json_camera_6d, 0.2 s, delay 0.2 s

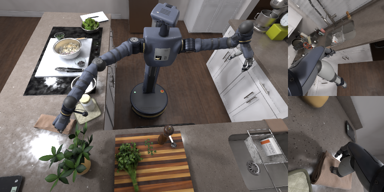R -520 205 904, -40 40 82, -30 79 -54, 19, tips 15 23 124, 15 70 125, 6 43 74, -10 40 66, -21 39 60. L 617 -212 918, -8 53 85, -50 -76 42, 96, tips 15 12 123, 21 -106 124, 4 -106 125, -13 -107 122, -28 -104 102. Camera 965, 7 -53 -85
{"right": {"position": [-0.520, 0.205, 0.904], "rotation": [0.866, 0.460, 0.198, -0.298, 0.791, -0.535], "gripper": 0.019, "thumb": [0.015, 0.023, 0.124], "index": [0.015, 0.070, 0.125], "middle": [0.006, 0.043, 0.074], "ring": [-0.010, 0.040, 0.066], "little": [-0.021, 0.039, 0.060]}, "left": {"position": [0.617, -0.212, 0.918], "rotation": [-0.863, 0.391, -0.319, -0.499, -0.756, 0.424], "gripper": 0.096, "thumb": [0.015, 0.012, 0.123], "index": [0.021, -0.106, 0.124], "middle": [0.004, -0.106, 0.125], "ring": [-0.013, -0.107, 0.122], "little": [-0.028, -0.104, 0.102]}}

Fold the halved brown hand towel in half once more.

{"right": {"position": [-0.519, 0.209, 0.903], "rotation": [0.849, 0.431, 0.306, -0.223, 0.817, -0.531], "gripper": 0.019, "thumb": [0.015, 0.023, 0.124], "index": [0.015, 0.071, 0.125], "middle": [0.006, 0.043, 0.074], "ring": [-0.010, 0.040, 0.066], "little": [-0.021, 0.039, 0.060]}, "left": {"position": [0.617, -0.212, 0.918], "rotation": [-0.863, 0.391, -0.319, -0.499, -0.756, 0.424], "gripper": 0.096, "thumb": [0.015, 0.012, 0.123], "index": [0.021, -0.106, 0.124], "middle": [0.004, -0.106, 0.125], "ring": [-0.013, -0.107, 0.122], "little": [-0.028, -0.104, 0.102]}}
